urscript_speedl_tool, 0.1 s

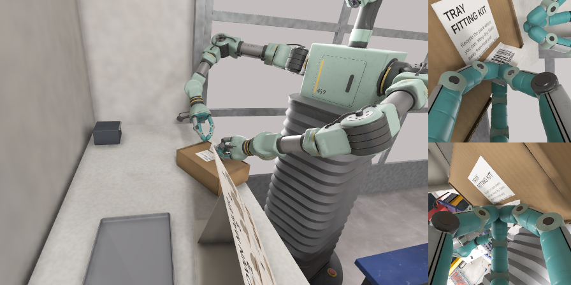R -3 427 898, 29 70 -65, 65 36 68, 1, tips 0 -10 145, 7 4 145, -7 4 145. L 67 446 841, -55 47 69, -44 -87 23, 0, tips 0 5 147, 7 -4 147, -8 -5 146. Base. Camera 549, 4 44 90, 100 -8 0

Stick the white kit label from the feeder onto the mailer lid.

speedl(in_tool([0.020, 0.009, 0.028, -0.01, 0.00, -0.04]), a=5) # right
rq_move(241) # right
set_thumb([0.000, 0.000, 0.000]) # right
set_index([0.011, 0.005, 0.006]) # right
set_middle([-0.009, 0.005, 0.007]) # right
speedl(in_tool([0.000, 0.000, 0.000, 0.00, 0.00, 0.00]), a=5) # left
rq_move(254) # left
set_thumb([0.000, 0.000, 0.000]) # left
set_index([0.000, 0.000, 0.000]) # left
set_middle([0.000, 0.000, 0.000]) # left
set_base([0.000, 0.000, 0.00])
